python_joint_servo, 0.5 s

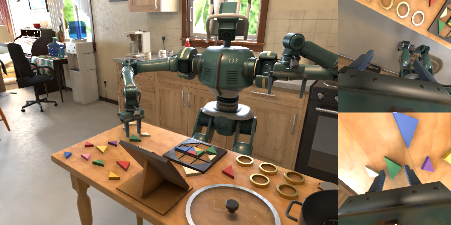R joints 83 63 -96 102 -96 79 -26, 445 -325 42, 0 0 -100, 91 -41 0, 53. L joints 113 84 -74 134 -59 115 -123, 254 318 282, 0 0 -100, 0 -100 0, 110. Torso joints 355. Base. Camera 1368 364 590, -82 -44 -36, -46 89 -1
right.servo_j([1.452, 1.105, -1.675, 1.784, -1.671, 1.376, -0.453])
right.gripper.move(0.053)
left.servo_j([1.975, 1.465, -1.299, 2.341, -1.035, 2.002, -2.139])
left.gripper.move(0.110)
torso.move(0.355)
base.move(0.000, 0.000, 0.000)

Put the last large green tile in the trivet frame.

right.servo_j([1.411, 1.105, -1.688, 1.762, -1.695, 1.328, -0.453])
